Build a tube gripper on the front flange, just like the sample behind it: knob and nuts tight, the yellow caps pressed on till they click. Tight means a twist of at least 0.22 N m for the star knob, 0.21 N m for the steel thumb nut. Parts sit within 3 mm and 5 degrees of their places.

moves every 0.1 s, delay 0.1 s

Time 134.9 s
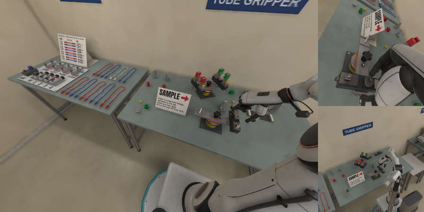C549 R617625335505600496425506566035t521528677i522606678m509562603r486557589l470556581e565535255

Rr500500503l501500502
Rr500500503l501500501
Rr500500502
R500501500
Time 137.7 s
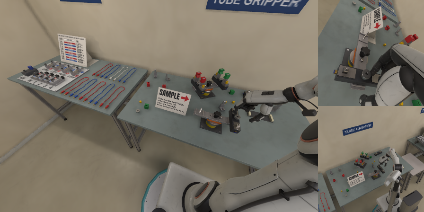C549 R623625335505600495425506565036t521528677i521609678m509562606r486557594l470556584e569536258

R506500484
R499499481
R492499480i502496499
R484500481i503496499
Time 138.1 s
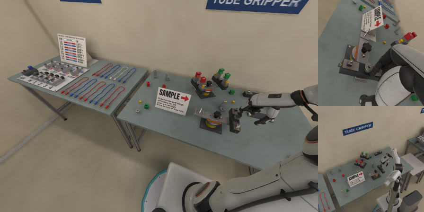C550 R627625331505600497425506566036t521528677i519608678m509562606r486557594l470556584e569536256

R481501487i502503500
R481502495i501506501
R483501503i500507502
R487500509i499506501
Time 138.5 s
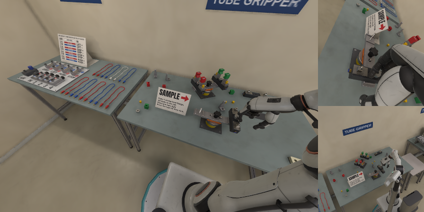C549 R621625325505600497425506566033t521528677i523601677m509562606r486557594l470556584e563534252

R492499514i499504501
R499499517i499504500
R506499518i498504500
R514499516
